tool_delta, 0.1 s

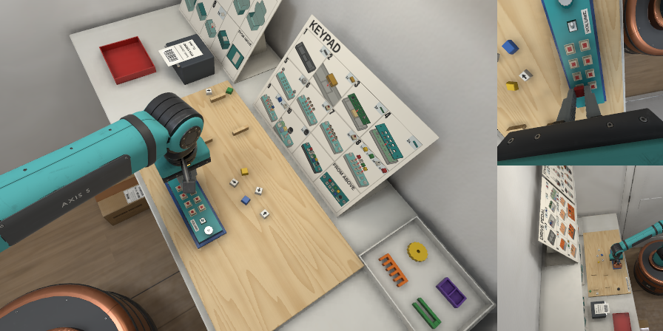R -103 653 316, 0 100 0, -86 0 -51, 17. Camera 721, 6 87 48, 100 -7 0

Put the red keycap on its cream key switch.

R503502501500500500484
